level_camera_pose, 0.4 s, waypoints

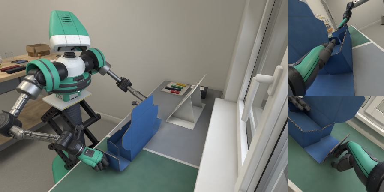R -188 692 635, 15 97 18, 98 -11 -19, 20, tips 15 29 125, 23 63 125, 7 65 126, -10 41 66, -21 39 60. L -26 698 900, -29 86 -41, 12 46 88, 28, tips 53 -104 74, 27 -141 100, 4 -154 102, -17 -145 97, -40 -124 84. Base. Camera 710, 2 44 90, 100 -3 0
R453673409515597518598489481020t500500500i500500500m500500500r500500500l500500500 L494675475471586459512546588028t500500500i500500500m500500500r500500500l500500500 B500500500

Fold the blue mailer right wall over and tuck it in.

R455665412528595515596473493020t500500499i501502500r500500499l500500499 L493678475468586460512546588029t504502501i501498497m500501500
